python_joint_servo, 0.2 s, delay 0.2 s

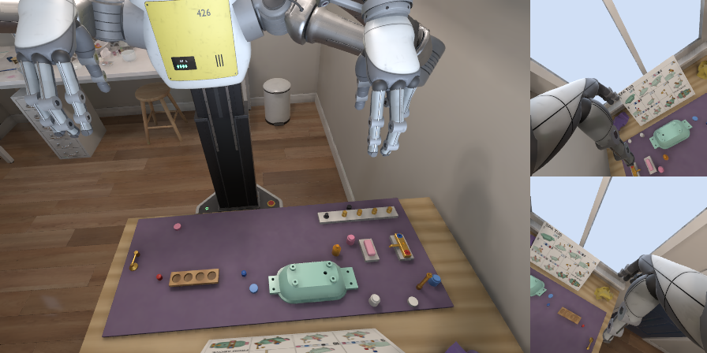R joints 96 55 -52 107 -103 100 -111, 555 -90 568, 0 0 -100, 100 0 0, 104, tips 9 -10 133, 25 112 135, 7 113 135, -11 113 131. L joints 48 63 -10 127 66 -107 51, 586 338 512, 0 0 -100, -100 0 0, 104, tips 9 10 133, 26 -112 135, 6 -113 135, -10 -43 75. Torso joints 841. Base. Camera 947 163 780, -69 1 -72, 6 100 -5
right.servo_j([1.670, 0.965, -0.913, 1.871, -1.804, 1.745, -1.934])
right.gripper.move(0.104)
right.move_thumb(0.009, -0.010, 0.133)
right.move_index(0.025, 0.112, 0.135)
right.move_middle(0.007, 0.113, 0.135)
right.move_ring(-0.011, 0.113, 0.131)
left.servo_j([0.835, 1.103, -0.183, 2.219, 1.145, -1.876, 0.898])
left.gripper.move(0.104)
left.move_thumb(0.009, 0.010, 0.133)
left.move_index(0.026, -0.112, 0.135)
left.move_middle(0.006, -0.113, 0.135)
left.move_ring(-0.010, -0.043, 0.075)
torso.move(0.841)
base.move(0.000, 0.000, 0.000)

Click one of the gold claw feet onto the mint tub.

left.servo_j([0.791, 1.092, -0.187, 2.219, 1.112, -1.839, 0.890])
left.move_ring(-0.011, -0.043, 0.071)
